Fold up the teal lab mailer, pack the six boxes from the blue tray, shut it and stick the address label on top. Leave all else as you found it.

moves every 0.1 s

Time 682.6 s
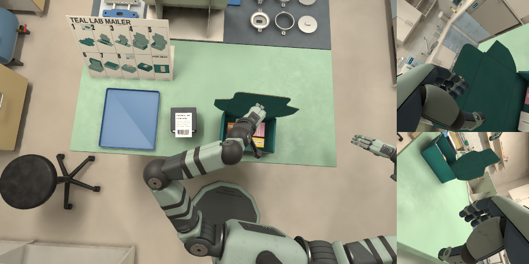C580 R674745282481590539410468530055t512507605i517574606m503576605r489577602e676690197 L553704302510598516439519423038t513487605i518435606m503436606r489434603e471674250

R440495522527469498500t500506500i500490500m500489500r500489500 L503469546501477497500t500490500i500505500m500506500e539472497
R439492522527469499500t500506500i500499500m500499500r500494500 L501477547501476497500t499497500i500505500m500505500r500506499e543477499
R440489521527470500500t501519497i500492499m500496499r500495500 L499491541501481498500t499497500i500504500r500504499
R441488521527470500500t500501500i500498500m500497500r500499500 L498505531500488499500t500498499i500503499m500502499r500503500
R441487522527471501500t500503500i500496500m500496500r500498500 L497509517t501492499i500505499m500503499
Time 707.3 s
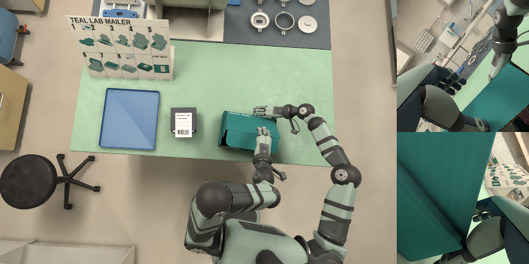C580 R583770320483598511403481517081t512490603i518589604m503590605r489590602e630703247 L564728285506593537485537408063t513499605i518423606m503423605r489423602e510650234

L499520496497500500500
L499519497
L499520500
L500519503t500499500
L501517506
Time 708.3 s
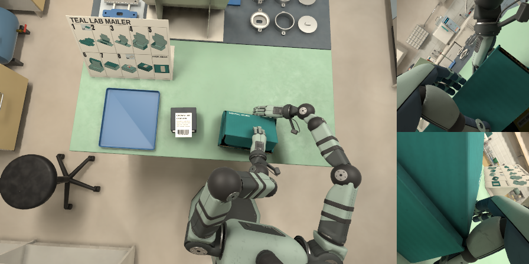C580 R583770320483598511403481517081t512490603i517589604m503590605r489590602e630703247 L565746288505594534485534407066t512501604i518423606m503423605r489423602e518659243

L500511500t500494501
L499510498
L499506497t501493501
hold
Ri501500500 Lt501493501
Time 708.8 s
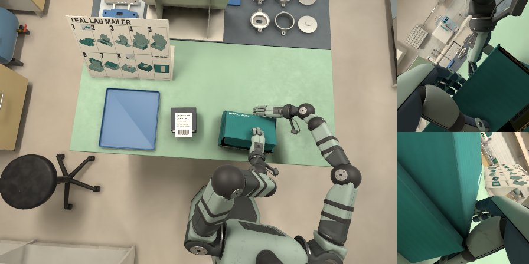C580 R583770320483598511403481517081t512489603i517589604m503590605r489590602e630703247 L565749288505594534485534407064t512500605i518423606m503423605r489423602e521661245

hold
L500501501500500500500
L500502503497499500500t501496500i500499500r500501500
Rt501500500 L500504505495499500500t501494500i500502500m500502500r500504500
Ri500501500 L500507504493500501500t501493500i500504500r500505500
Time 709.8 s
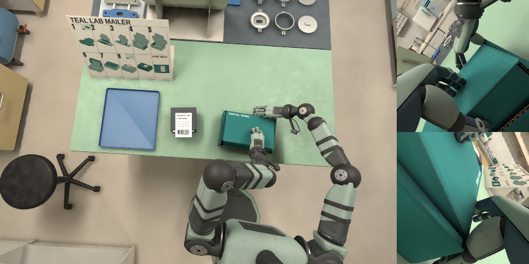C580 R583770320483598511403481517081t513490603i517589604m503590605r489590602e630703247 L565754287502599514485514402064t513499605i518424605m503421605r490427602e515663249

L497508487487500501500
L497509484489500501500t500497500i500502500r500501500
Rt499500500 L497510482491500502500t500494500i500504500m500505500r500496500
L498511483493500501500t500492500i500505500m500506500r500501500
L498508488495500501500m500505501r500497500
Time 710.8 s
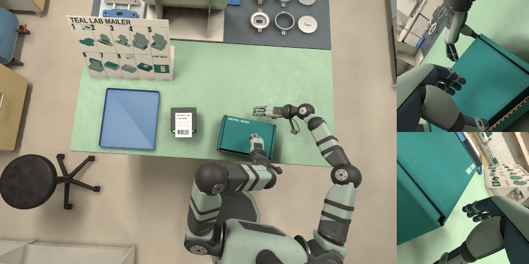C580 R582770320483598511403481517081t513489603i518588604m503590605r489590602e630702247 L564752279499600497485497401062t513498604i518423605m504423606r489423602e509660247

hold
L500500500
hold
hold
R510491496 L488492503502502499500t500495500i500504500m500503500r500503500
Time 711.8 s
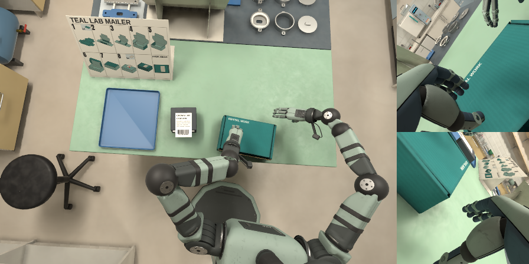C580 R606761314485598512405482527081t513489603i518588604m503590605r489590602e643693239 L539748290508599509468512406039t513487604i518435605m504435605r489434602e475667245

R557488483499509498500 L438493526510512495500t500495500i500502500m500501500
R558487482499508498500 L442492526510511496500t499500500i500501500
R558488481499508499500 L453499522508509497500m500499500
R559488481499509499500e526495474 L467506516506507498500t500496500i500503500m500501500
R558489481499509500500 L483506508t500499500i500501500
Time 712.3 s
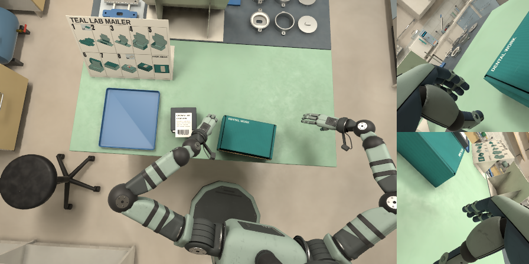C580 R633756305489599513410485540081t513489603i518588604m503590605r489590602e657686225 L516747302517596520455526415037t512486604i517436605m504435605r489436602e442692230

R558489480499509500500i500501500 L495502502501501500500t500498500i500501500
R558489479499510501500 Lt500501500i500499500
R556488479499510501500
R556487478499510501500
R555487477499510502500
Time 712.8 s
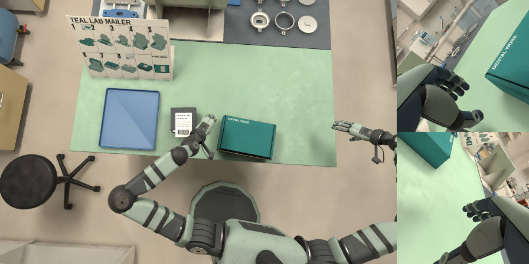C580 R666749293490599513419484557081t513489603i518589604m503590605r489590602e667685211 L515748302518596521454526415036t512485604i517437605m504437605r489436602e440693229

R555488476498510502500
R555488475498509502500
R555489474499509502500
R552492473499508502500
R542500477499505501500
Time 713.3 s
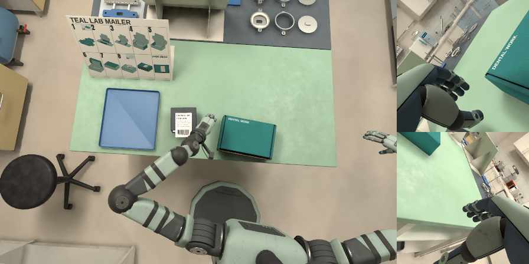C580 R694744280487598513430482569081t513489603i518589604m503590605r489590602e674690202 L515748302517596521454526415036t512485604i517437605m504437605r489436602e441693229

R530506483
R515507490
R504502496
hold
hold
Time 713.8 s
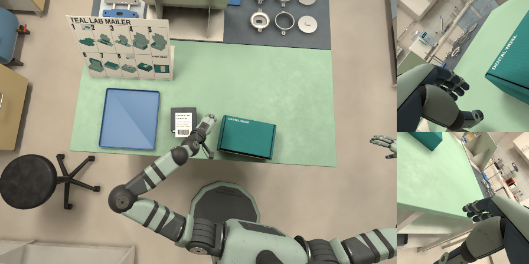C580 R700747277488598512430483570081t513489603i518589604m503590605r489590602e675695202 L515748302517596521454526415036t512485604i517437605m504437605r489436602e441693230

hold
hold
R498499500
R497499500
hold
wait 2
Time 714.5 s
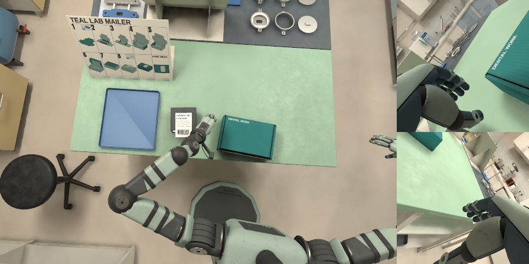C580 R700747277488598512430483570081t513489603i518589604m503590605r489590602e675695202 L515748302517596521454526415036t512485604i517437605m504437605r489436602e441693229

B499498503
B494491515
B487480532
B481468549
L502497495501500500500 B477460561
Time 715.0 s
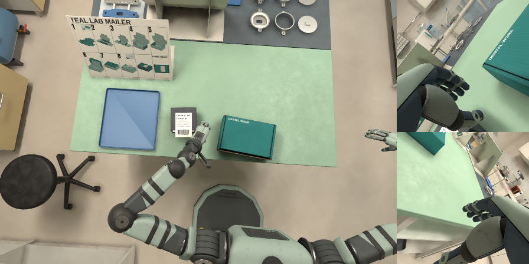C580 R696746284487599511425483564081t513489603i518589604m503590605r489590602e679695206 L510748294516596522461526412036t512485604i517437605m504437605r489436602e442694214

B475457567
B475457567
L499501502 B477461561
B482469549
B488479534
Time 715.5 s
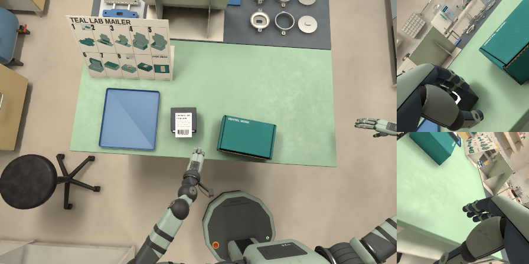C580 R687747298484598508412482544081t513489603i518589604m503590605r489590602e686695219 L504747265510596525483527405036t512485604i517437605m504437605r489436602e454694174

B494490516
hold
hold
R498498498
hold
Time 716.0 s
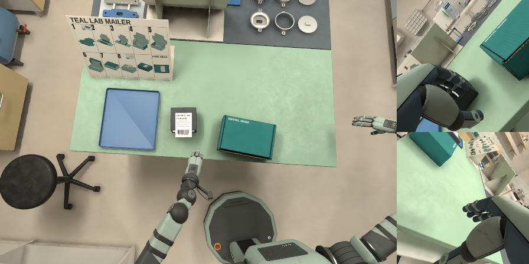C580 R685747300485599507411483543081t513489603i518589604m503590605r489590602e687695221 L502748263510596525485527405036t512485604i517437605m504437605r489436602e456694170

hold
hold
hold
hold
R501496498500501499500 L490493502504504498500
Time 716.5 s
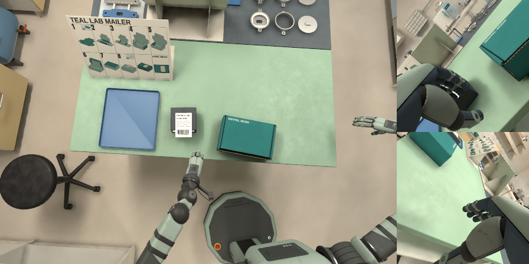C580 R686747299484599507411483543081t513489603i518589604m503590605r489590602e687695221 L503748263510596526484527405036t512485604i517437605m504437605r489436602e456694170

R502495497 L480486505508510496500
R500496495 L464486508514516495500
R498499493501499501500 L454491511519520495500
L459499515518519498500
R499501497 L473502516514514501500
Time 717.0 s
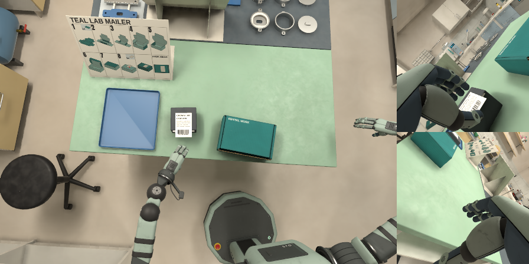C580 R686746298484598508411482543081t513489603i518589604m503590605r489590602e688694219 L486743270527586544461552424036t512485604i517437605m504437605r489436602e453706161

L488502511508508502500
hold
L500499499
hold
hold
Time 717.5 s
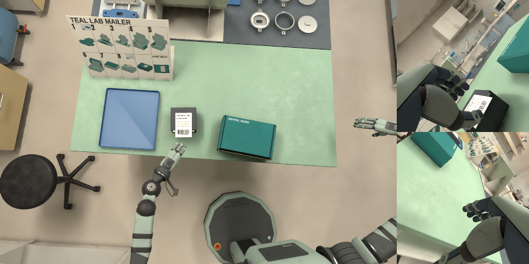C580 R686746298484598508411482543081t513489603i518589604m503590605r489590602e688693219 L484744272528584547457554428036t512485604i517437605m504437605r489436602e453705163

hold
L501512505509500495500
L500523510517500490500
L498531511520500487500
L498529512520500488500
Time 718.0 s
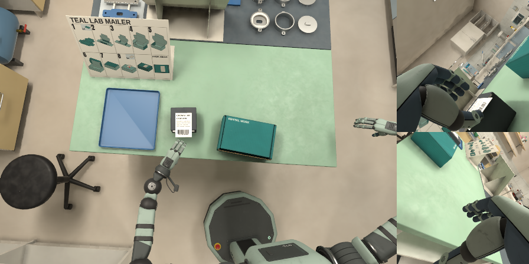C580 R686746298484598508411482543081t513489603i518589604m503590605r489590602e688693219 L484752277538567563466574442036t512485604i517437605m504437605r489436602e453709169

L500528512519500489500
R500499499 L502521514515500491500
L502513516510500494500
L501506518
L500503518
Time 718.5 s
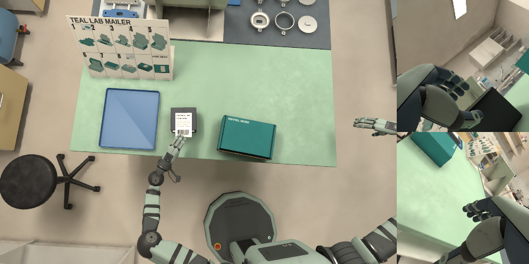C580 R686746298484598508411482543081t513489603i518589604m503590605r489590602e688693219 L484760287544550574474587457036t512485604i517437605m504437605r489436602e459722187

L500501515
L500501512
L500501506
hold
hold
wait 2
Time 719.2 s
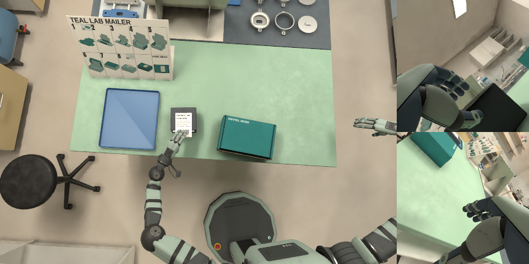C580 R686746298484598508411482543081t513489603i518589604m503590605r489590602e688693219 L484760291544550574474587457036t512485604i517437605m504437605r489436602e461724192

hold
L499499499
hold
L499499499
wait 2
Lt500499500i500502500m500502500r500502500
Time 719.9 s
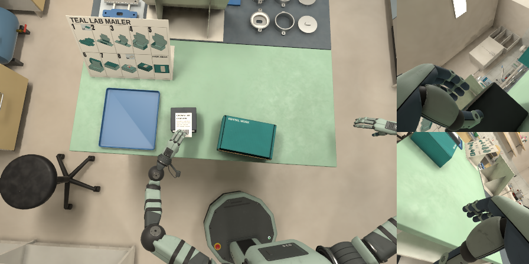C580 R686746298484598508411482543081t513489603i518589604m503590605r489590602e688693219 L484760291544550574474587457036t512485604i517437605m504437605r489436602e461724192

Lt500495500i500505500m500505500r500506500
Li500505500
Lt500496500i500505500m500505500r500506500
Lt500496500i500505500m500505500r500506500
Li500505500m500505500r500506500
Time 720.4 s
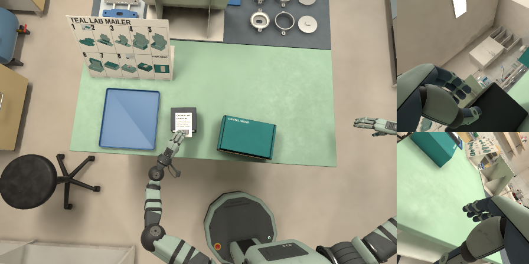C580 R686746298484598508411482543081t513489603i518589604m503590605r489590602e688693219 L484760291544550574474586457022t513479604i517444605m504444605r489445602e461724192

Lt500496500i500505500m500505500r500506500
Lt500496500i500505500m500505500r500506500
Lt500496500i500505500m500505500r500506500
Lt500496500i500505500m500505500r500506500
Lt500496500i500506500m500505500r500506500
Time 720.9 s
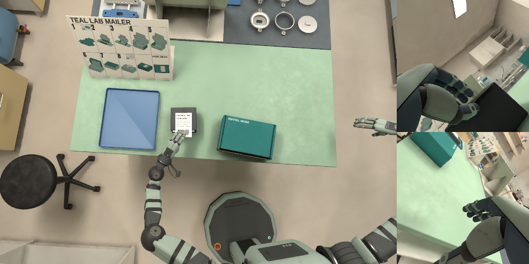C580 R686746298484598508411482543081t513489603i518589604m503590605r489590602e688693219 L484760291544550574474586457009t513474604i517452606m504452605r489454603e461724192

Lt500495500i500506500m500505500
Lt500495500i500506500m500505500
Lt500495500m500504500
Lt500495500m500501500
Lt500497499i500503499m500502499r500502499
Lt501492497i500505498m500503498r500504499
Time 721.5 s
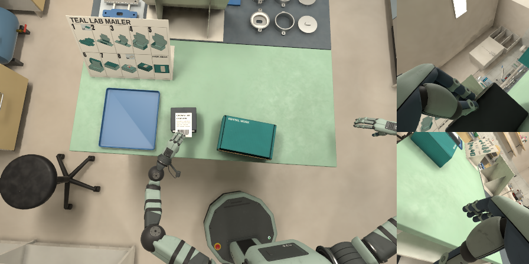C580 R686746298484598508411482543081t513489603i518589604m503590605r489590602e688693219 L484760291544550574474587457000t513470605i518458606m504456606r489458602e461724192

Lt501487495i499508497m500505498
Lt501483494i499508497m500505498r501502499
L500499499m500504498r501502499
L500494497
L500488495t502485494
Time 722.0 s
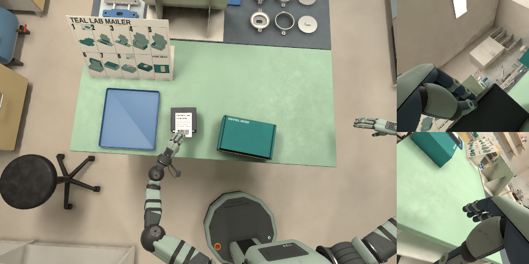C580 R686746298484598508411482543081t513489603i518589604m503590605r489590602e688693219 L484760291544550574474587457000t512469605i518459605m503458605r490460602e461723192

L500481492i499509496
L500477487t502487495
L501473483
L500473481
L500471478
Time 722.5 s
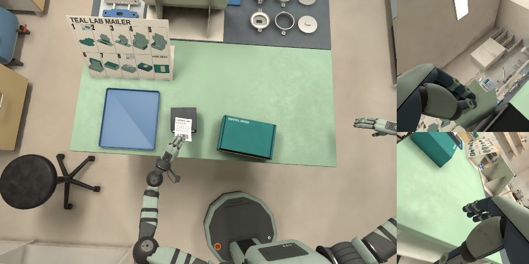C580 R686746298484598508411482543081t513489603i518589604m503590605r489590602e688693219 L484748285544550575475587457000t513467604i518459605m503458605r490461601e456714182

L500471476
L501480483
hold
L500500499500501500500
hold
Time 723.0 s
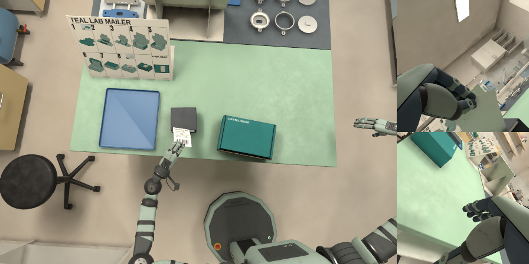C580 R686746298484598508411482543081t513489603i518589604m503590605r489590602e688694219 L484740279544550574475587457000t513467604i518459605m503458605r490461601e454711172

hold
R486495497t500502500i500496501m500498500r500498500 L508491496500500499500
R470492497499502499500t500505501i500492501m500495500r500495500 L519484495500500498500
R453495497498508499500t500508501i500490501m500492500r500492500 L533485499499500496500
R441503497497513499500t500509501i500490500m500490500r500490500 L545491504499500495500
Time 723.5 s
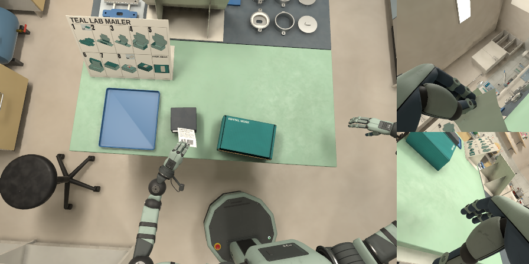C580 R675745298485599507413483547076t513494604i518581605m503585605r489585603e687686216 L492736278546549574477587456000t513467604i518459605m503458605r490461601e454710171

R435508497497515498500t500510500i500490500m500489500r500490500 L552495507499501494500
R435508497497515498500t500511500i500489500m500489500r500490500 L553496507499501494500
R434506497497515499500t500511500i500489500m500489500r500489500e484482503 L554496507498501493500
R434503496496515499500t500511500i500489500m500489500r500489500e481484508 L554495505498501493500
R435501496496515499500t500511500i500489500m500489500r500489500 L553495504498501492500
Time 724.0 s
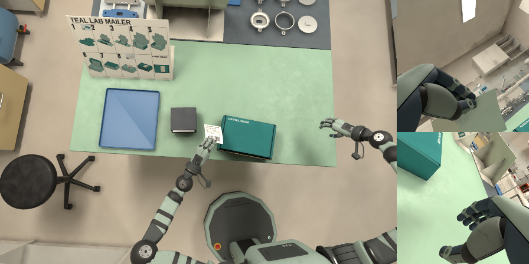C580 R641748297489599504429490570042t513511605i518564605m503567605r489568603e679673215 L520734282552546572486588454000t513467604i518459605m503458605r490461601e458707185

R435499497496514499500t500510500i500489500m500489500r500489500 L552495504498501492500
R434497497496514499500t500510500i500494500m500489500r500489499 L552495503498502491500
R434495497496514499500t500510500i500494500m500495500r500494499 L553494502498502491500
R435492497496514499500t500504500m500495500r500495500 L553495501498502491500
R438492496496513499500t500504500 L551497501498502491500
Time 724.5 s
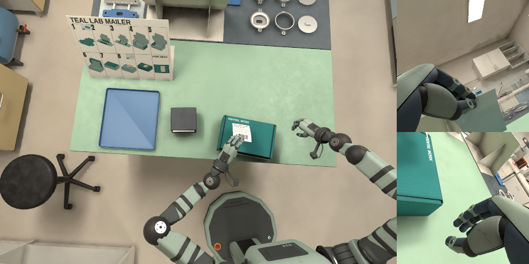C580 R607747297492600498449497586016t513525605i518552606m503554605r489554602e658664224 L548731284561540568499587450000t513467604i518459605m503458605r490461601e468708204

R448497496497510499500t500503499i500497499m500498499 L541504500498501493500
R462504497498506500500t501509497i500495498m500496499 L530510499499501496500
R480505498500503500500t500501500i500501500m500499500 L516508499
L506503499
R500499498i500503501
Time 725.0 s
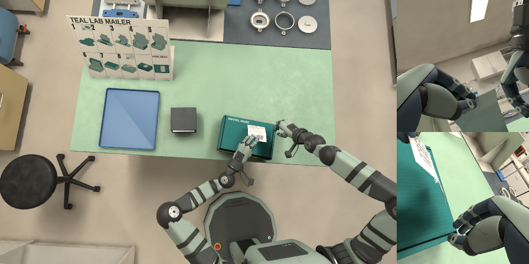C580 R590747296493600497458500591010t513528604i518551605m503551605r489552602e643663227 L561734284565537567504586449000t513467604i518459605m503458605r490461601e477712213

Rm500501500
hold
hold
R501500500
R502500500
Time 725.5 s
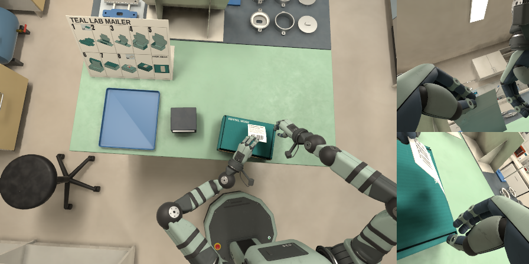C580 R590747296493600497458500591012t513527604i518552605m503552605r489552602e644663227 L561734284565537567504586449000t513467604i518459605m503458605r490461601e477712213

hold
hold
hold
L500508500502500502500
L500518500504500504500
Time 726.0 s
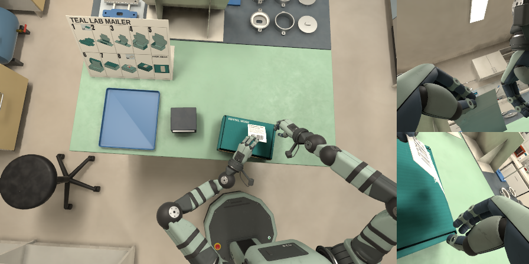C580 R590747296493600497458500591012t513527604i518552605m503552605r489552602e644663228 L561735284564537567503586450000t513467604i518459605m503458605r490461601e477713214

L501523501504501504500e505519504
R499500499 L500522500504501504500
R494501499 L499519496502501503500
R486504499 L499516492499500501500
R479508500 L499515490497500500500
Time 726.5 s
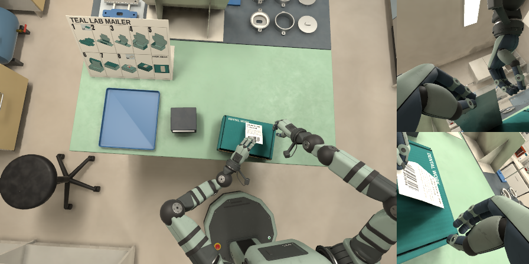C580 R588748297493600497458500591012t513527604i518552605m503552605r489552602e642663228 L560746283563538568497588453000t513467604i518459605m503458605r490461601e478721214

R474509501 L499517490496500501500
R471510501 L499517492497500501500
R472510501 L499517494497500501500
R475509501 L500515495497500500500
R480508500 L500511496498500500500
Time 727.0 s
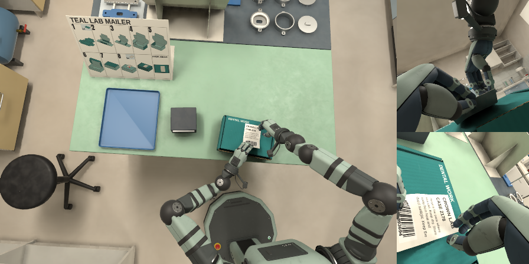C580 R575753298493600497458500591012t513527604i518552605m503552605r489552602e630668233 L560754280563542565496586448000t513467604i518459605m503458605r490461602e478724214

R488509500 L500506497
R496510500 L501503498499500501500m501505497r501504498
R500509499 L501501499
R501508499
hold
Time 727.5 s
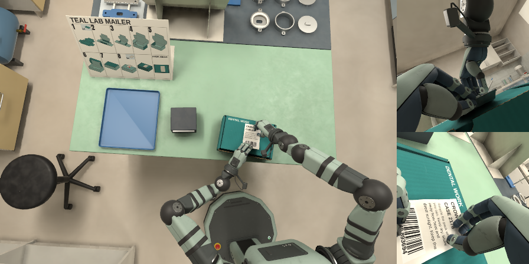C580 R570758298492600497458499591012t513527604i518552605m504551604r489552602e627670235 L560756279562544565495585447000t513468604i518460605m504458605r489458603e478725214

Li499507497m500504498
Rm500501501
Rm500502502
Lt501490497i500505498m500503499r501504498
Lt500497499i500502500m500501500r500502499
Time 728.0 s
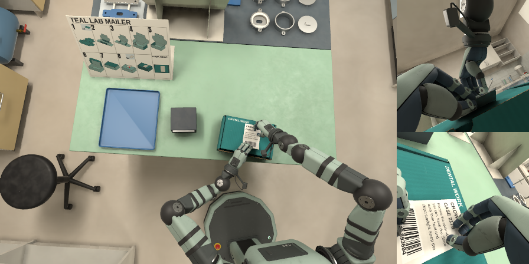C580 R570758298492600497458499591011t513527605i518551605m504550604r489552602e627670235 L560757279562544565495585447000t512468604i517460605m503458605r489458603e478725214

R502504498499500500500 Lt500501500i500499500m500499500r500499500
Rt499501500m500503502
Rm499504502 Li500496501m500499500r500499500
Rm499504503 Lt501500500i500494502m500498500r500499500
Lt501502499i500494500m500496500r500497500
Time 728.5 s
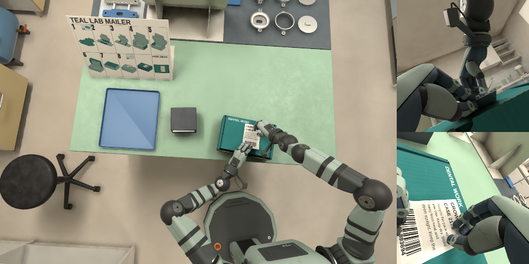C580 R570758298492600497458499591011t512527605i518551605m503550604r489552602e627670235 L560757279563544565496585447000t512471605i517459605m503457605r489456603e478725214

Rm500505503 Lt501506499i500488501m500491500r500492500
Lt501508499i500490499m500491500r500490500
Rt501499500m500506503 Lt501507500i500492500
Lt501505500
Rm500507503 Lt501505500
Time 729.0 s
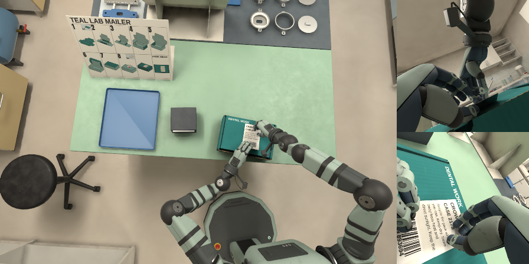C580 R570758298492600497458499591011t513527605i518551605m503550605r489552602e627670235 L560756279563544565496585447017t512477604i517447605m503447605r489446603e478725214

L500499497499500500500
L499497493494500501500t502505501r500500499
Rm499507503 L499495488488500502500t502504501
Rm499508504 L499493483484500503500t501502501
L500494480484501503500t500498500
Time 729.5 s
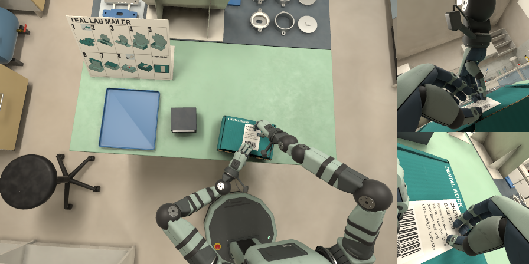C580 R570758298492600497458499591012t513527605i518551605m503551605r489552602e627670235 L559755276562552559495578438022t514481604i517447605m503446605r489446602e474717211

L503494474489500502500t499496500
L506496470t499495500
Rm500508503 L508497467
L508499469e497517495
L505509476e498524496
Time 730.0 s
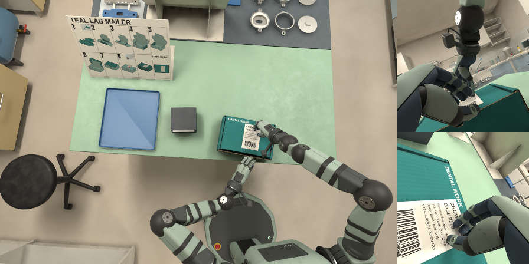C580 R570757298492600497458499591012t513527605i518551605m503551605r489552602e627670235 L561753259560560552493569428017t513476604i517447605m503446605r489446602e471716207

Rm500508504 L501520486
L500527495
R501504498 L501528502
R501505493 L503523510
R500505487 L504516516
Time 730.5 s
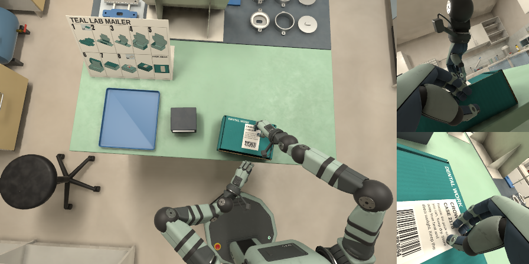C580 R570757298492600498459499591013t513527605i518551605m503552606r489552602e627670234 L562765257560560552493569428016t513475604i517447605m503446605r489446602e473727208

R498506480m500507503e503498500 L503508512
R496507475
R496507472m500502501
R496507471m500499501 L500499499
R497507473m501496500
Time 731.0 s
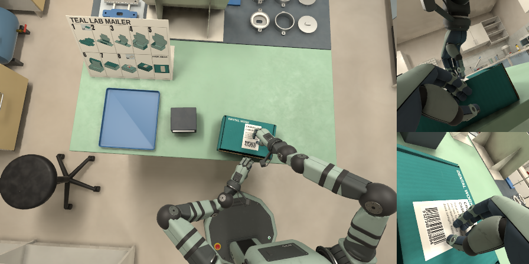C580 R568757288492600499459498591016t513527605i518551605m503559607r489552602e628666232 L562767261560560552493569428016t513475604i517447605m503446605r489446602e474727210

R498507474m501495500
R499507476m501494500
R498505482m500494500
R496499499m500495500
R493493516
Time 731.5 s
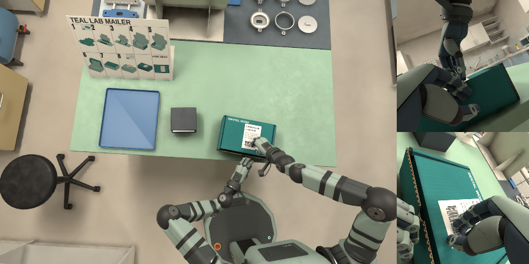C580 R566757280492600497458499591012t513527605i518551605m503551606r489552602e626664230 L562767261560560552493569428016t513475604i517447605m503446605r489446602e474727210

R491492529m500499499
R491495534m500501499
R492498536
R493499535
R496504522
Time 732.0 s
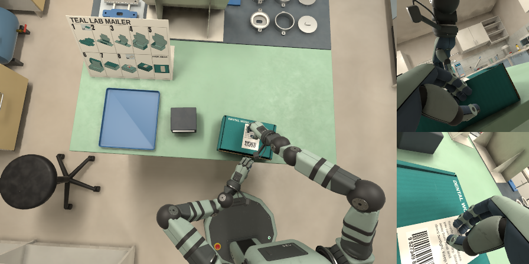C580 R561756298493600496458500591012t513527605i518551605m503551605r489552602e621671235 L562767261560560552493569428016t513475604i517447605m503446605r489446602e474727210

R499509506
R500507494
R500504486
R499504480
R498504476
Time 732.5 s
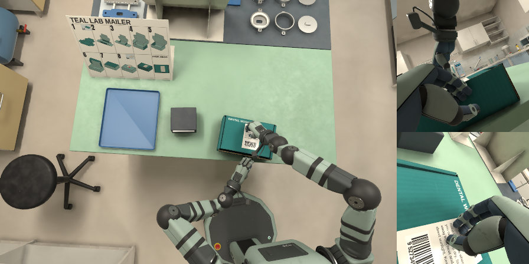C580 R561758297492600497458499591012t513527605i518551605m503551605r489552602e620671235 L562767261560560552493569428016t513475604i517447605m503446605r489446602e474727210

R497504475m500501501
R497504474
R497504474
R497504474m500502502
R498504477
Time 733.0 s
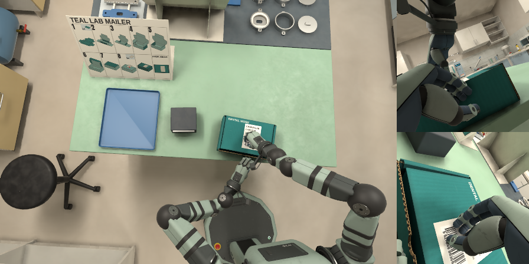C580 R558758285492600497458499591012t513527605i518551605m503551604r489552602e619667231 L562767261560560552493569428016t513475604i517447605m503446605r489446602e474727210

R499502482 L500500497
R500493490 L499499487
R500485496 L497497478
R501485499 L497497482
Rm500499499
